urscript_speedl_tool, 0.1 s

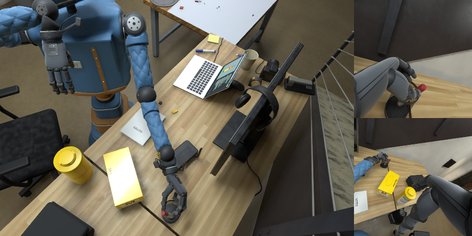R -352 646 539, 0 100 0, 14 0 -99, 96, tips 17 -13 122, 29 106 124, 6 107 125, -18 107 121. L 23 956 143, -35 44 -83, -89 12 44, 31, tips 16 -22 124, 26 -71 125, 6 -70 124, -13 -42 61. Camera 1083, 5 86 51, 100 -5 0

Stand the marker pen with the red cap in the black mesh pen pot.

speedl(in_tool([0.000, 0.000, 0.000, 0.00, 0.00, 0.00]), a=5) # right
rq_move(0) # right
set_thumb([0.000, 0.000, 0.000]) # right
set_index([0.000, 0.000, 0.000]) # right
set_middle([0.000, 0.000, 0.000]) # right
set_ring([0.000, 0.000, 0.000]) # right
speedl(in_tool([0.000, 0.000, 0.000, 0.00, 0.00, 0.00]), a=5) # left
rq_move(171) # left
set_thumb([0.000, 0.000, 0.000]) # left
set_index([0.000, 0.000, 0.000]) # left
set_middle([0.000, 0.000, 0.000]) # left
set_ring([0.000, 0.000, 0.000]) # left
